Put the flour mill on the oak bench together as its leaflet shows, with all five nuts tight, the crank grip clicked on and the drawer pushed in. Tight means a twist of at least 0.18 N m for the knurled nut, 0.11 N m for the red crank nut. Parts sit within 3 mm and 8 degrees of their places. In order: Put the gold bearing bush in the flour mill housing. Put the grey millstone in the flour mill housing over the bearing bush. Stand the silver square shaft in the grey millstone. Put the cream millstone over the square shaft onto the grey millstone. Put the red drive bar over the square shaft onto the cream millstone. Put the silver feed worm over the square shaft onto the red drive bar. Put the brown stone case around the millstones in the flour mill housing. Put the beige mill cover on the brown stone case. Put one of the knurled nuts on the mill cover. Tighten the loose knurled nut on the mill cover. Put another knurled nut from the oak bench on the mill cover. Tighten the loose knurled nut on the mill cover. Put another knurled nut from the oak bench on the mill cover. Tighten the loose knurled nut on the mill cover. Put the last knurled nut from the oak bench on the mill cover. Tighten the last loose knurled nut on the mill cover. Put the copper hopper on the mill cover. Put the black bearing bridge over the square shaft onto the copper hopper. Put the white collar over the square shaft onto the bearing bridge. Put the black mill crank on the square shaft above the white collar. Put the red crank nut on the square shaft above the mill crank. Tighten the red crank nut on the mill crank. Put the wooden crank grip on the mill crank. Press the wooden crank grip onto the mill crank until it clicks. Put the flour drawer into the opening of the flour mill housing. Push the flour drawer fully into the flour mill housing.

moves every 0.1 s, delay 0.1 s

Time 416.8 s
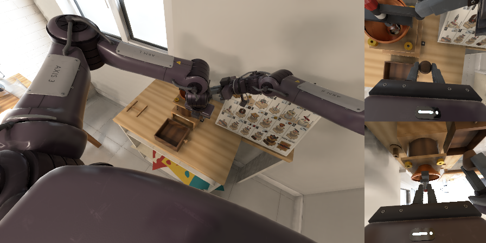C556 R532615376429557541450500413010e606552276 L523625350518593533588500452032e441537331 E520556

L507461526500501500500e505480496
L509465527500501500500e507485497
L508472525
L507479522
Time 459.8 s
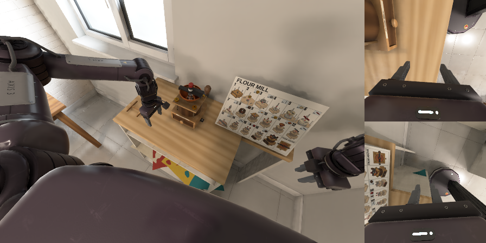C556 R608628280500600500483500401026e630542212 L465646355500600499450499414080e408543321 E520556

done
